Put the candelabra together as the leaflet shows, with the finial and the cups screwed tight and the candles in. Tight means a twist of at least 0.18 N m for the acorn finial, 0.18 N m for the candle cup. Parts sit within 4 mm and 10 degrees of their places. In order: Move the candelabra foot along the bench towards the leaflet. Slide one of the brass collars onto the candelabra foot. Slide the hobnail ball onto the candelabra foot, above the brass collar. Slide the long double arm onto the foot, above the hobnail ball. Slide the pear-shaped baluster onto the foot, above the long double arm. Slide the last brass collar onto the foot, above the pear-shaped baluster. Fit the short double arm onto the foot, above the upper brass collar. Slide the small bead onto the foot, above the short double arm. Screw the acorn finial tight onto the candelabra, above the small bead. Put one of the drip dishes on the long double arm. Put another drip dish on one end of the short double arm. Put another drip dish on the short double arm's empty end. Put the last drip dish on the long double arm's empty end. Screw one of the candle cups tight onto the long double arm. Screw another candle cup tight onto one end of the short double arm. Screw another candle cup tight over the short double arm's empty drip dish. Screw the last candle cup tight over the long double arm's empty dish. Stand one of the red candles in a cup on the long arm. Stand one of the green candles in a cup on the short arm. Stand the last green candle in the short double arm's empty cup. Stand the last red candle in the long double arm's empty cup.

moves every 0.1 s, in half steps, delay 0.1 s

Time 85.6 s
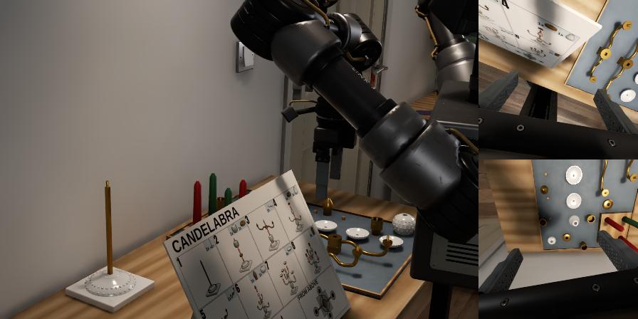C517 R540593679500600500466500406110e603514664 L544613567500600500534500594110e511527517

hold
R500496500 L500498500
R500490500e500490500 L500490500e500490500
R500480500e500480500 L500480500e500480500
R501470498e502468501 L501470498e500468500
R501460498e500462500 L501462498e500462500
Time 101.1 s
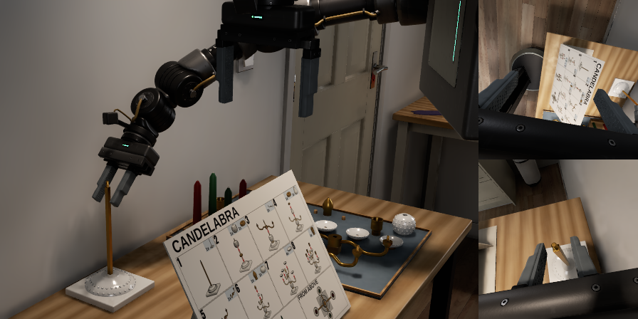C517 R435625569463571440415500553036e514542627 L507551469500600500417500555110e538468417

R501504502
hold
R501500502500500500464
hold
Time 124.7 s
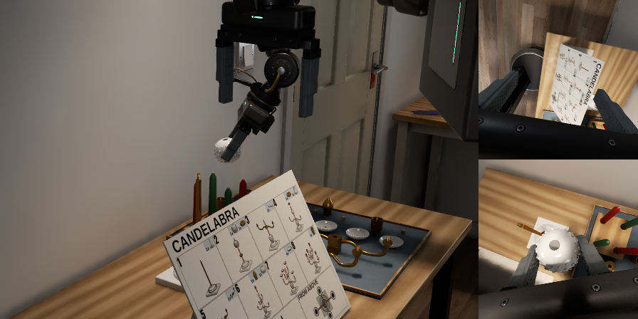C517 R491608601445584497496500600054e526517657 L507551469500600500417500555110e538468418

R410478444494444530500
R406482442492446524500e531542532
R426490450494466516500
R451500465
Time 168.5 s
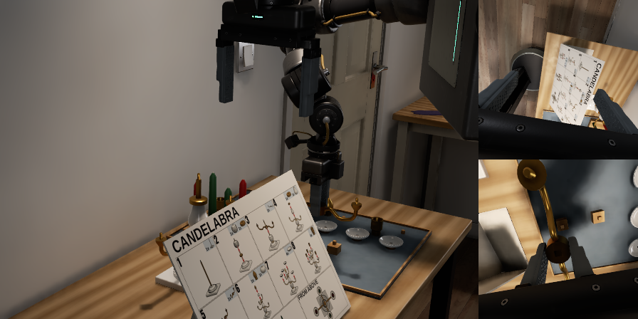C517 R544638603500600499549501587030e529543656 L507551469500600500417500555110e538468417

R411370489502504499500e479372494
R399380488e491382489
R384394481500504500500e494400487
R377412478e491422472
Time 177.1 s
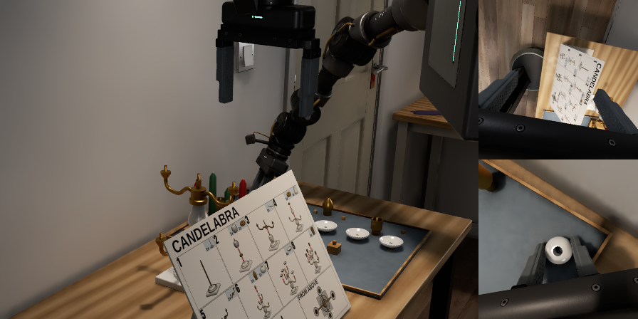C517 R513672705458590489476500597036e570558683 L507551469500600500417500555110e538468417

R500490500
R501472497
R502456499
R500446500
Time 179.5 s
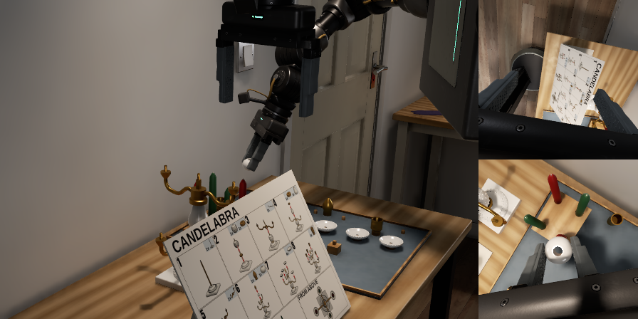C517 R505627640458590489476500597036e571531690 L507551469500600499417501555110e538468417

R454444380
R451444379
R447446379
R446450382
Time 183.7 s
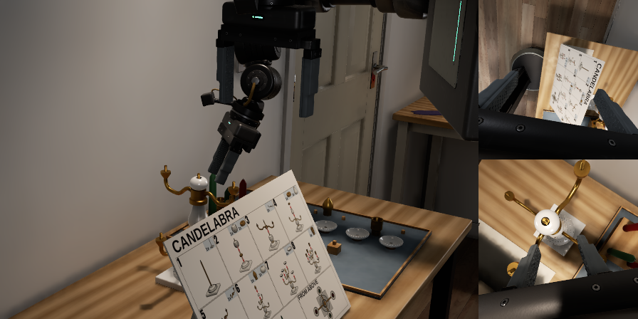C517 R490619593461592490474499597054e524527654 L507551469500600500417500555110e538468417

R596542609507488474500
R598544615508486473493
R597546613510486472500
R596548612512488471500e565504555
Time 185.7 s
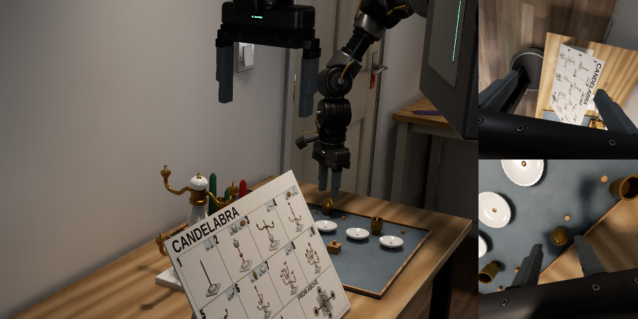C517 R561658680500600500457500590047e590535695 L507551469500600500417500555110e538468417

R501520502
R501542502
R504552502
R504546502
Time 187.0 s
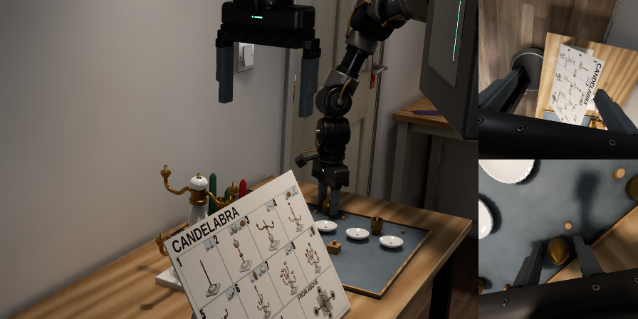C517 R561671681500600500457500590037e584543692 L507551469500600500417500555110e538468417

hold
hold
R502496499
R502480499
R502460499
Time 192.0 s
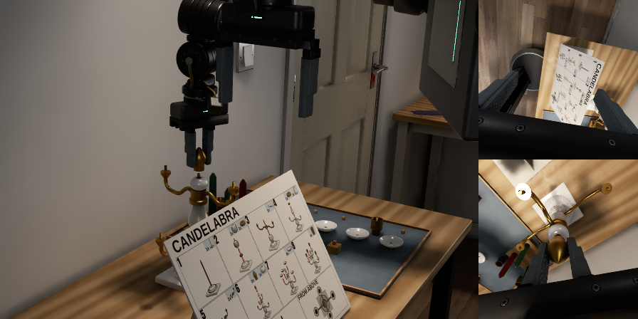C517 R480610587500600500419500441027e513514630 L507551469500600500417500555110e538468417

hold
hold
R500498500
hold
hold
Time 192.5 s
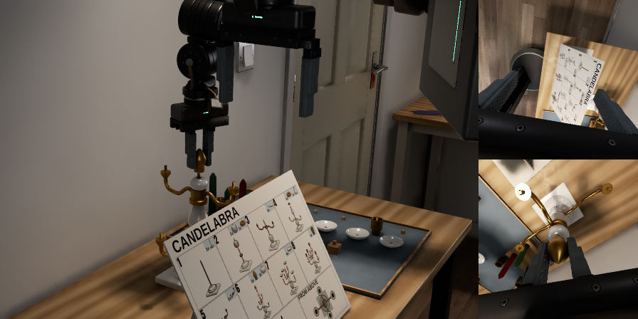C517 R480610587500600500419500441027e513514630 L507551469500600500417500555110e538468417

R499498503
hold
hold
hold
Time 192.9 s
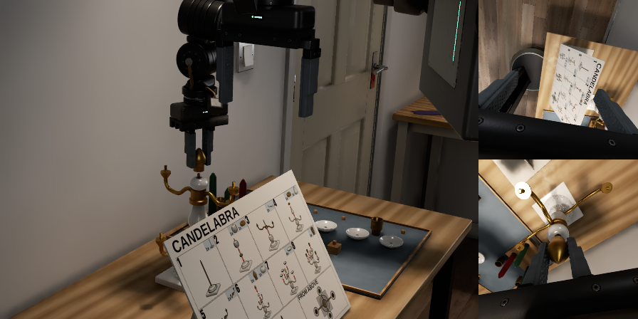C517 R480610587500600500419500441027e513514630 L507551469500600500417500555110e538468417

R501502497
R501506497
R502514499
R503518501
R503514501
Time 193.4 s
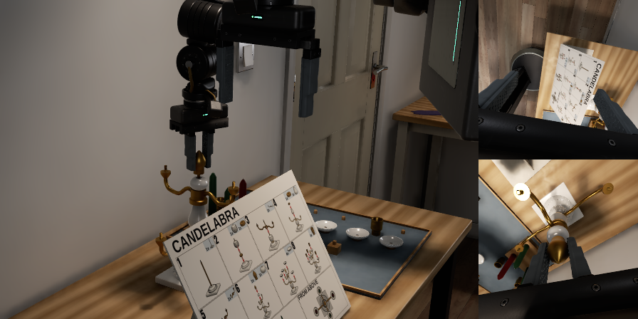C517 R480612587500600500419500441027e513515630 L507551469500600500417500555110e538468417

hold
hold
hold
R502502499500542500500
R502502499500586500500
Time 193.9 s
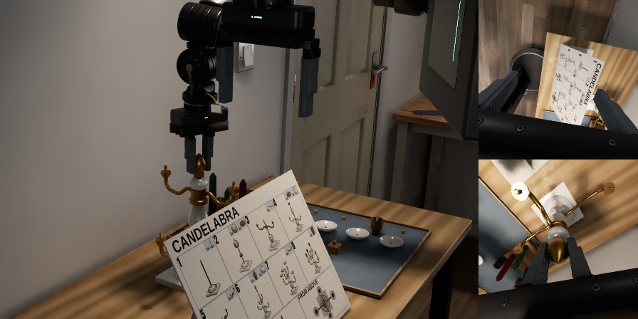C517 R480613587500600500419500441027e513516630 L507551469500600500417500555110e538468417

R502502499500612500500
R502502499500612500500e501514504 Le498500501
R502502499498614501500e501504502 Le498500501
R502502499500614500500
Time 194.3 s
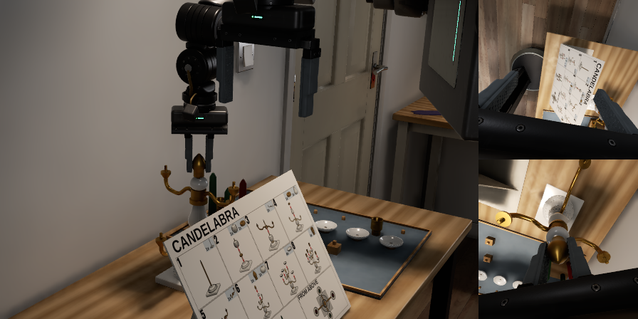C517 R480613587500600500400500502027e513520631 L507551469500600500417501555110e538468417

R502502499500614500500e500502500
R502502499498614501500e500500500 Le502500499
R500500500500614500500e499492498
R500500500500614500500
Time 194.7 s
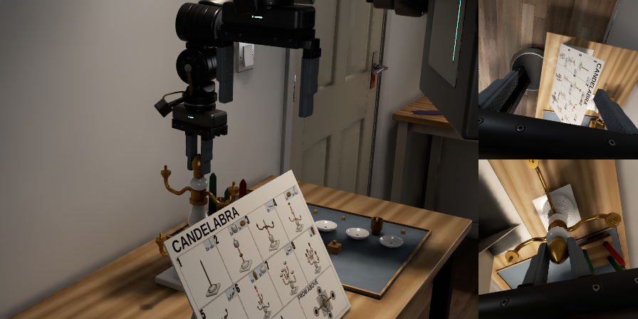C517 R480613587500600500431500572027e513519631 L507551469500600500417500555110e538468417

R500500500500612500500e500498500
R502500499500612500500
R502500499500612500500e500498500
R502500499500614500500e500498500
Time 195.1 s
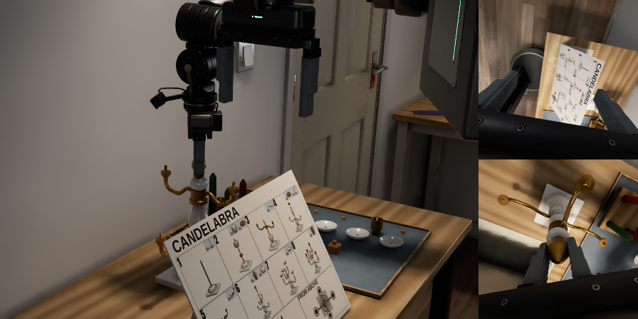C517 R480613587500600500501500600027e513520631 L507551469500600500417500555110e538468417

R502500499500612500500
R502500499500614500500e500500500
R502500499500614500500e499498498 Le497494502
R502500499500614500500e499492498
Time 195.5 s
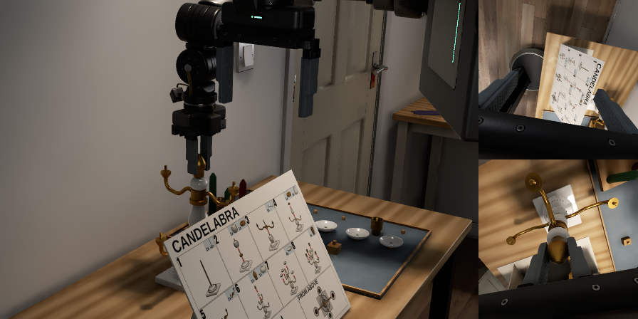C517 R480613587500600500571500570027e513520631 L507551469500600500417500555110e538468417

R500500500500612500500
R500500500500614500500e500498500
R502500499500614500500
R502500499500614500500e499496498 Le498498501
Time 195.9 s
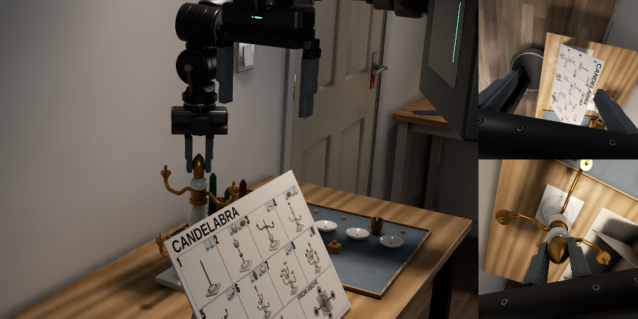C517 R480613587500600500600500500027e513520631 L507551469500600500417500555110e538468417

R502500499500612500500e500500500
R502500499500612500500e500498500
R503500501500612500500e500500500 Le502504499
R503500501500614500500
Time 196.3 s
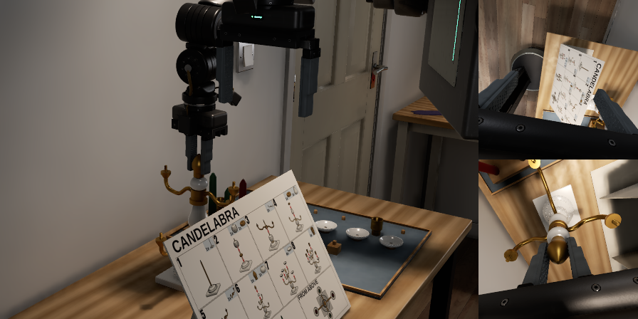C517 R480613587500600500571500429027e513520631 L507551469500600500417501555110e538467418

R503500501500612500500e499514506
R503500501500606500500
R503500501500570500500
R503500501500530500500
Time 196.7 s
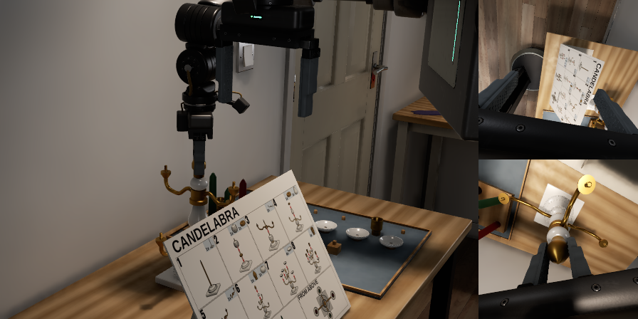C517 R480613587500600500502500400027e513522632 L507551469500600500417501555110e538468417

hold
hold
R503502501500500500514
R503502501500500500511
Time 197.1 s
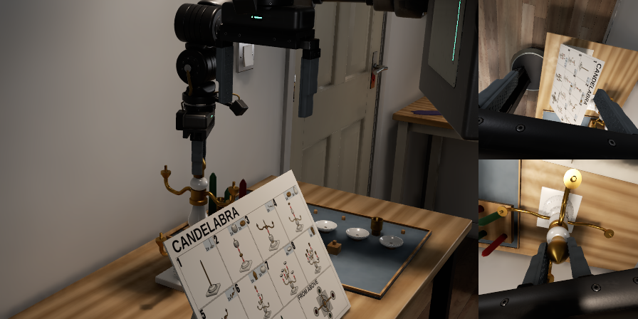C517 R480613587500600500489500401027e514523632 L507551469500600500417501555110e538468417

hold
hold
R500498500500492500500
R500498500500454500500
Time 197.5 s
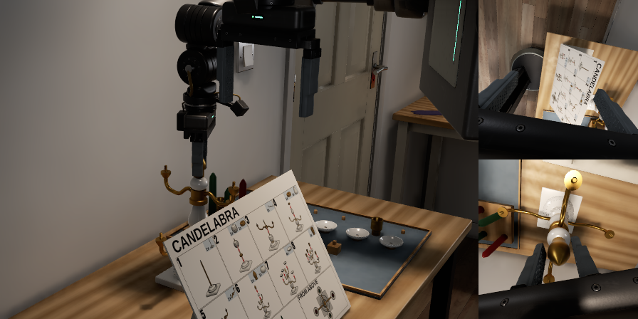C517 R480614587500600500489500401038e514523632 L507551469500600500417500555110e538468417

R500498500500414500500
R500500500500390500500e497474492
R500500500500384500500
R500498500500384500500
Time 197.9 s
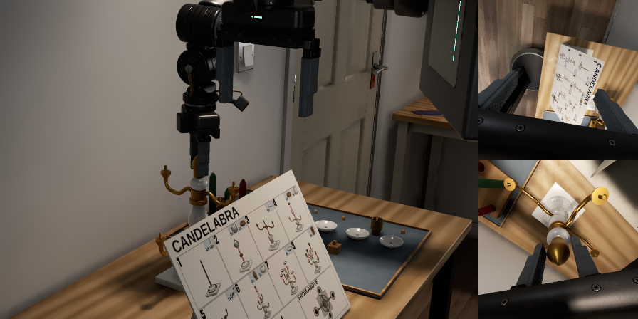C517 R480614587500600500545500411038e513520632 L507551469500600500417500555110e538468417

R500498500500384500500
R500498500500384500500e497472485
R500500500500382500500
R500500500500384500500
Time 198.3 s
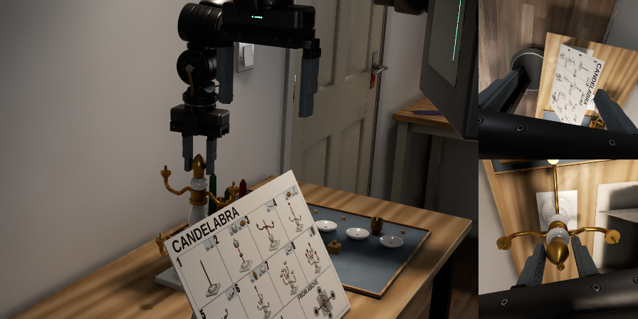C517 R480613587500600500596500471038e513515630 L507551469500600500417501555110e538468417

R500500500500384500500
R500498500500386500500e499470484
R500498500500384500500
R500498500500382500500e500486493
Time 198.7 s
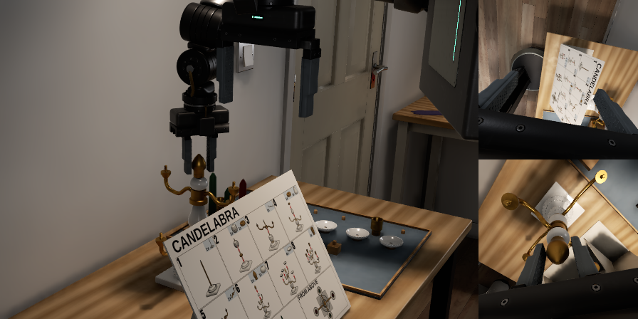C517 R480613587500600500587500548038e512510627 L507551469500600500417501555110e538468417

R500500500500384500500
R501500502498386501500e502500506
R501498502498384501500e501504504
R501500502500384500500e501504504
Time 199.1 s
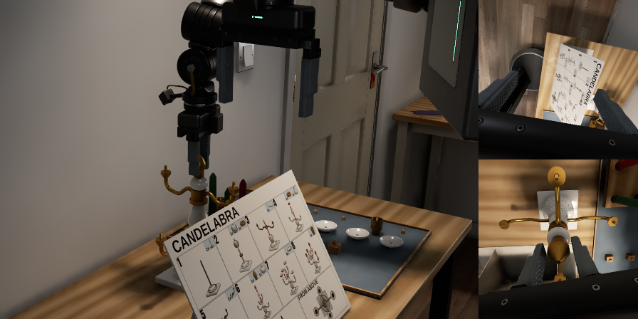C517 R480613587500600500526500597038e512508626 L507551469500600500417500555110e538468417

R500500500500384500500e500500500
R500500500500384500500e500500500
R500498500500384500500e501504504
R500498500500384500500
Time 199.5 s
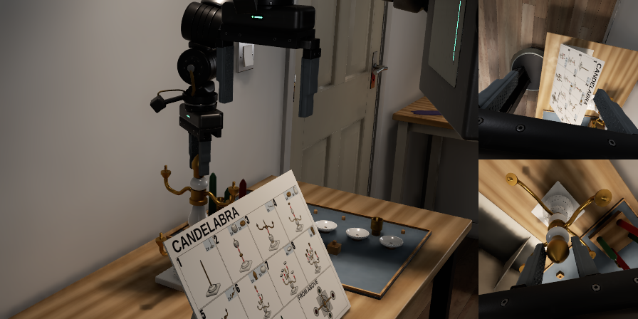C517 R480613587500600500448500585038e513508626 L507551469500600500417500555110e538468417

R501498502500386500500e500500500
R501498502500384500500
R500500500500384500500e500502500
R500498500500382500500
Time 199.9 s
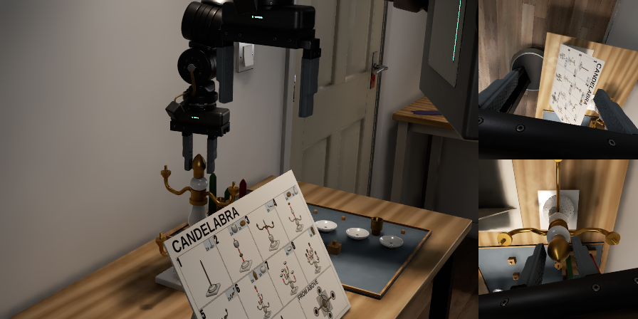C517 R480613587500600500403500523038e513508626 L507551469500600500417500555110e538468417

R501500502500384500500e501504504
R500498500500384500500
R500500500500392500500
R500500500500428500500
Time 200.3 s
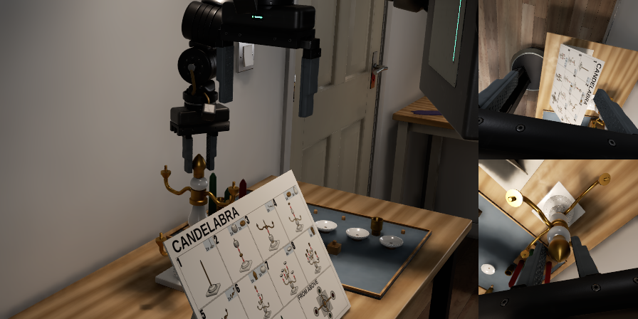C517 R480613587500600500416500446038e513508626 L507551469500600500417500555110e538468417

R500500500500468500500
hold
R502500499500500500479
hold
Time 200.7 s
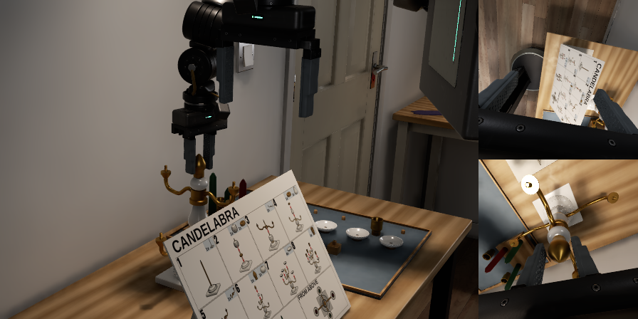C517 R480613587500600500430500428038e513506625 L507551469500600500417500555110e538468417

hold
hold
R501500502500508500500
R501500502500546500500
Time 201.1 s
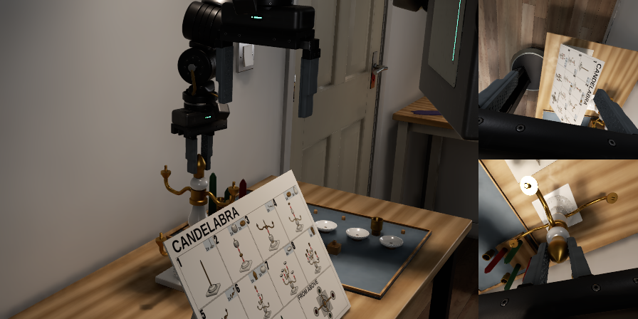C517 R480613587500600500430500429027e512506625 L507551469500600500417500555110e538468417

R501500502500588500500
R501500502500612500500
R501500502500616500500
R501500502500616500500
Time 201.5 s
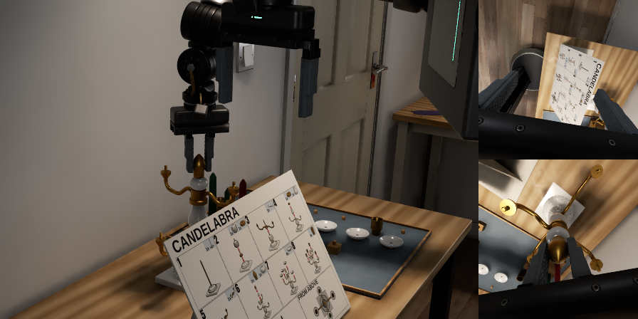C517 R480613587500600500402500480027e513509627 L507551469500600500417501555110e538468417

R501500502500616500500
R501500502500618500500
R502500503500618500500
R504500502500618500500
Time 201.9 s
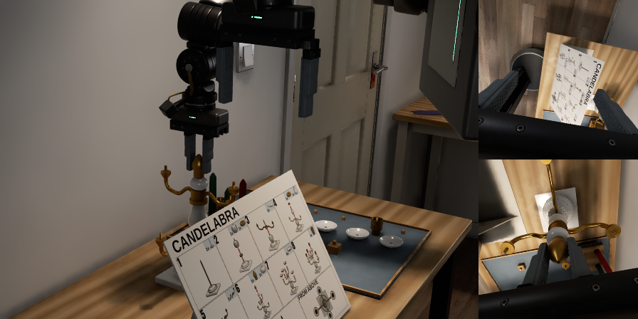C517 R480613587500600500418500557027e513515629 L507551469500600500417500555110e538468417

R504500502500618500500
R504500502500616500500e501516509
R504500502500616500500e499500503
R503500501500618500500
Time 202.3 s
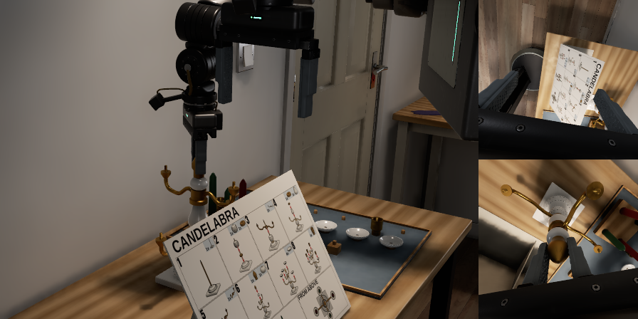C517 R480613587500600500484500599027e513520631 L507551469500600500417500555110e538468417

R503500501500618500500e500498500
R503500501500616500500e498498501
R503500501500618500500e499492498 Le501498502
R503500501500618500500
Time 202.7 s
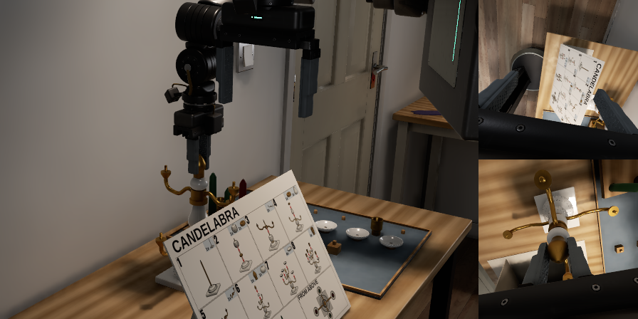C517 R480613587500600500561500579027e513519631 L507551469500600500417500555110e538468417

R503500501500618500500e499500503
R503500501500618500500e499500503
R503500501500618500500e499494498 Le498502501
R503500501500618500500e500498500 Le499502498
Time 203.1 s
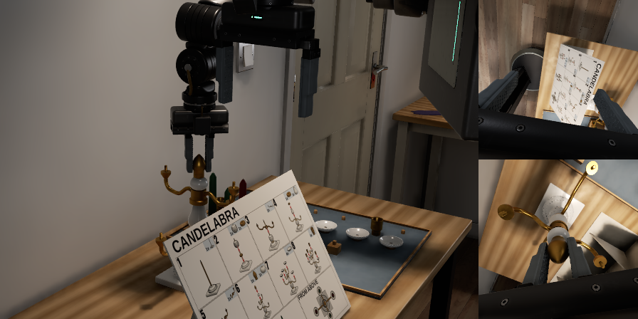C517 R480613587500600500599500510027e513519631 L507551469500600500417500555110e538467418

R503500501500618500500
R503500501500618500500e500500500 Le500500500
R501500502500616500500
R500500500500616500500e499496498
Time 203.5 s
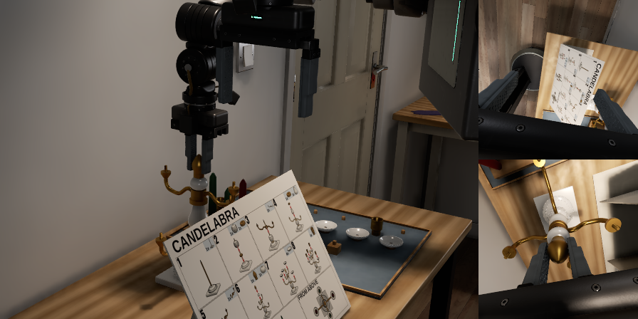C517 R480613587500600500576500435027e513520632 L507551469500600500417501555110e538468417

R500500500500618500500
R500500500500618500500e501508502
R501500502500610500500
R501500502500572500500
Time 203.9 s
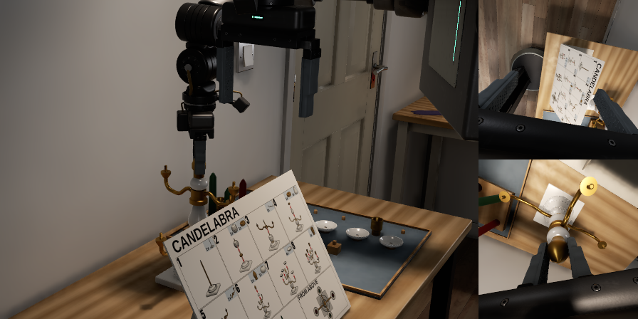C517 R480613587500600500505500400027e513521632 L507551469500600500417500555110e538468417

hold
R501500502500506500500
hold
hold
R501500502500500500514
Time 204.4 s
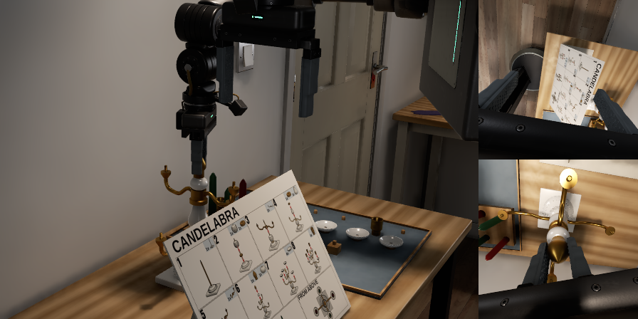C517 R480613587500600500483500402027e514523632 L507551469500600500417500555110e538468417

R501500502500500500511
hold
hold
hold
hold
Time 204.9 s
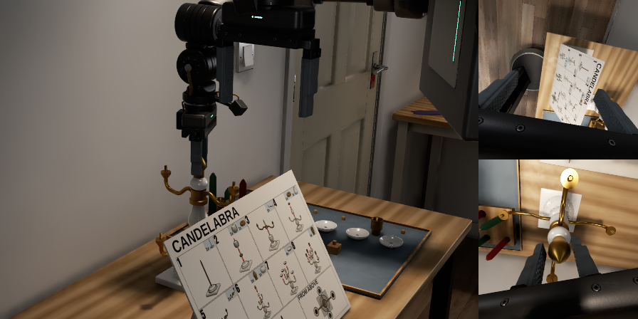C517 R480613587500600500482500402038e514523633 L507551469500600500417500555110e538468417

R501500497500476500500
R502498499500432500500
R502498499500398500500e497474495
R500498500500384500500
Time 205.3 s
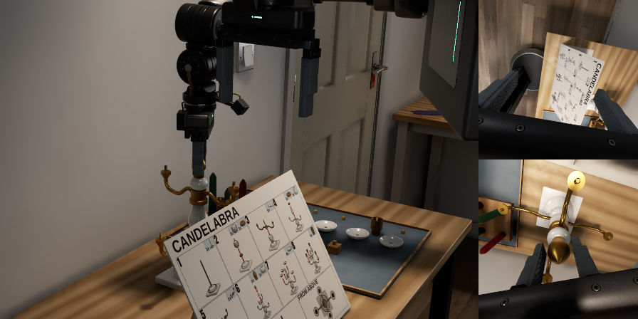C517 R480613587500600500502500400038e514522632 L507551469500600500417500555110e538468418

R500500500500384500500
R501500502500382500500
R500500500500384500500e498474489
R500500500500382500500
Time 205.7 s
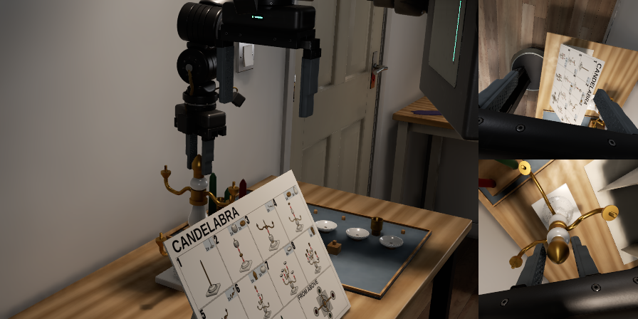C517 R480613587500600500573500432038e513517631 L507551469500600500417501555110e538468417

R498500501500382500500
R500500500500382500500e498474487
R500498500500384500500
R502498499500382500500
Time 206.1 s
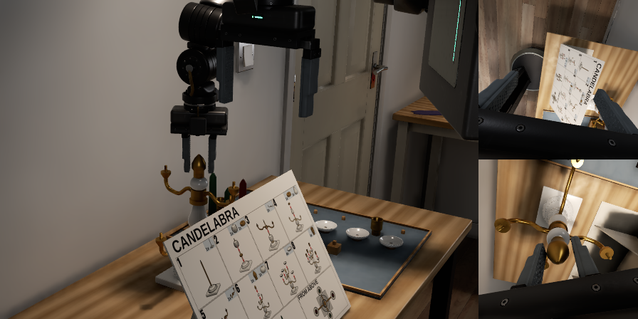C517 R480613587500600500600500506038e513512628 L507551469500600500417500555110e538468417

R503500501500382500500e500486493
R501500502498382501500
R499500503500384500500e500500500
R498498501500384500500e501502504
